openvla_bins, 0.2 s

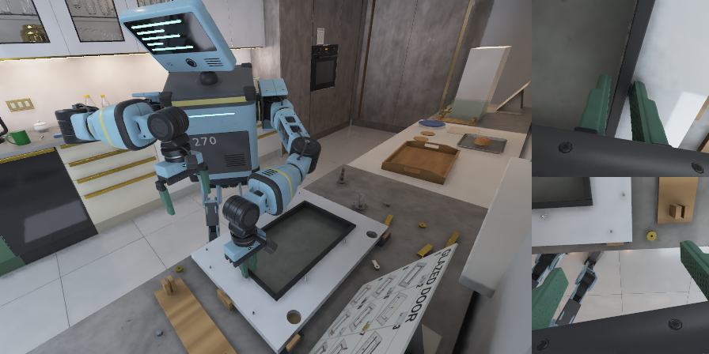R -207 60 649, 9 89 44, -60 40 -69, 110. L -48 270 687, 6 88 48, -73 36 -58, 20. Base. Camera 610, -5 -88 -47

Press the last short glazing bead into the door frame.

128 128 128 128 128 128 255 128 128 128 128 128 128 64 128 128 128
